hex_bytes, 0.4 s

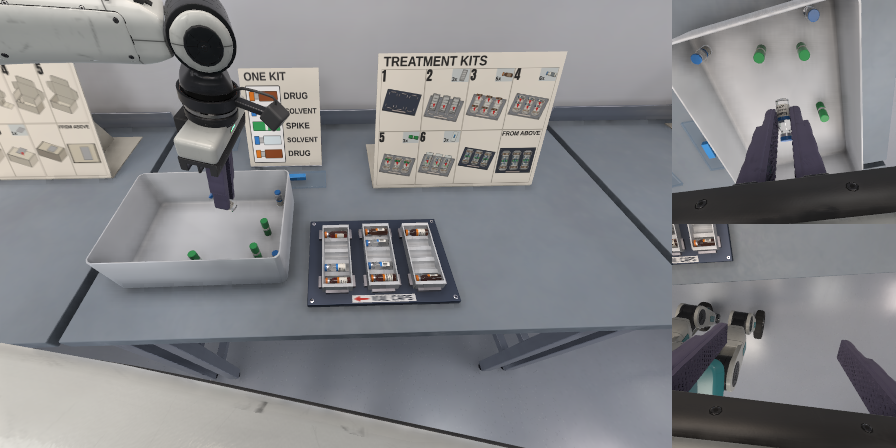R 362 165 84, 0 100 0, 98 0 -17, 128. L -200 341 326, -24 97 2, -7 1 -100, 15. Base. Head 10 52. Camera 488, 0 79 61, 100 0 0

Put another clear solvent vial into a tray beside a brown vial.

800800800800800800000D228317047F4D4375DEEC800800800800800
